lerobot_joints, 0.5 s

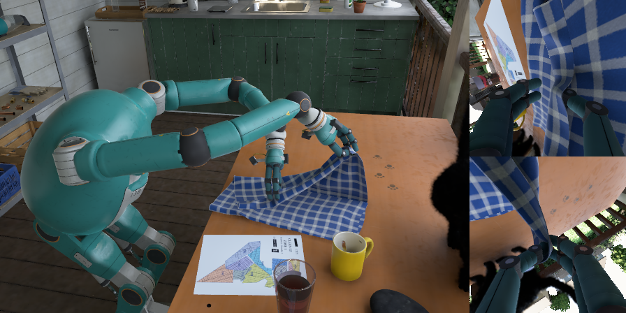R joints 132 29 -77 46 80 -55 -26, 796 59 194, 65 31 -69, 6 89 46, 0, tips 0 -5 145, 12 5 147, -12 4 146. L joints 105 61 -71 95 -71 46 134, 585 7 39, 11 -69 -72, 13 73 -68, 19, tips 0 19 145, 12 -18 146, -12 -18 146. Torso joints 308. Camera 736 -1013 783, -22 83 -50, 97 24 -4
{"right_j1.pos": 131.5, "right_j2.pos": 29.2, "right_j3.pos": -76.9, "right_j4.pos": 45.9, "right_j5.pos": 79.7, "right_j6.pos": -54.7, "right_j7.pos": -26.1, "right_grip.pos": 0, "right_thumb_x.pos": 0.0, "right_thumb_y.pos": -5.3, "right_thumb_z.pos": 145.3, "right_index_x.pos": 11.5, "right_index_y.pos": 4.6, "right_index_z.pos": 147.3, "right_middle_x.pos": -11.5, "right_middle_y.pos": 3.8, "right_middle_z.pos": 146.3, "left_j1.pos": 105.4, "left_j2.pos": 60.6, "left_j3.pos": -71.1, "left_j4.pos": 94.8, "left_j5.pos": -71.4, "left_j6.pos": 46.4, "left_j7.pos": 134.1, "left_grip.pos": 15, "left_thumb_x.pos": 0.0, "left_thumb_y.pos": 18.9, "left_thumb_z.pos": 145.4, "left_index_x.pos": 11.5, "left_index_y.pos": -17.5, "left_index_z.pos": 146.2, "left_middle_x.pos": -11.5, "left_middle_y.pos": -17.7, "left_middle_z.pos": 146.2, "t1.pos": 308.5}

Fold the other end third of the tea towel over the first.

{"right_j1.pos": 131.5, "right_j2.pos": 29.2, "right_j3.pos": -76.9, "right_j4.pos": 45.9, "right_j5.pos": 79.7, "right_j6.pos": -54.7, "right_j7.pos": -26.1, "right_grip.pos": 0, "right_thumb_x.pos": 0.0, "right_thumb_y.pos": 24.8, "right_thumb_z.pos": 124.8, "right_index_x.pos": 11.5, "right_index_y.pos": -21.1, "right_index_z.pos": 132.0, "right_middle_x.pos": -11.5, "right_middle_y.pos": -19.8, "right_middle_z.pos": 132.6, "left_j1.pos": 106.1, "left_j2.pos": 60.5, "left_j3.pos": -72.1, "left_j4.pos": 97.8, "left_j5.pos": -70.5, "left_j6.pos": 48.2, "left_j7.pos": 139.3, "left_grip.pos": 12, "left_thumb_x.pos": 0.0, "left_thumb_y.pos": 16.4, "left_thumb_z.pos": 144.9, "left_index_x.pos": 11.5, "left_index_y.pos": -16.7, "left_index_z.pos": 146.3, "left_middle_x.pos": -11.5, "left_middle_y.pos": -16.8, "left_middle_z.pos": 145.7, "t1.pos": 308.5}
